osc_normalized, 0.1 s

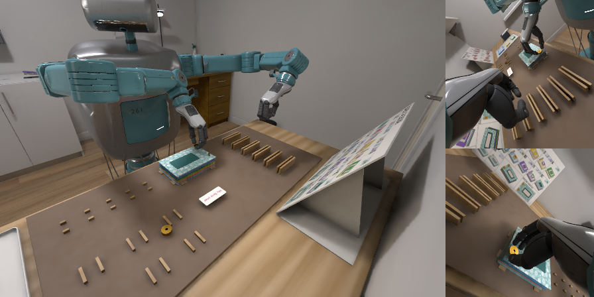R 429 45 869, 0 0 -100, 100 -8 0, 21, tips 16 28 124, 25 62 125, 5 64 125. L 572 257 942, 0 0 -100, -1 100 0, 2, tips 18 -35 106, 18 -59 108, 6 -44 74. Base. Camera 932 -350 1230, -59 62 -52, 71 70 4

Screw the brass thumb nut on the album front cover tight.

[0.001, -0.002, 0.047, 0.000, 0.000, 0.000, 0.27, -0.001, -0.009, 0.000, -0.006, 0.009, -0.001, 0.006, 0.010, 0.000, 0.000, 0.000, 0.000, 0.000, 0.000, 0.000, 0.96, 0.000, 0.000, 0.000, 0.000, 0.000, 0.000, 0.000, 0.000, 0.000, 0.000, 0.000, 0.000]
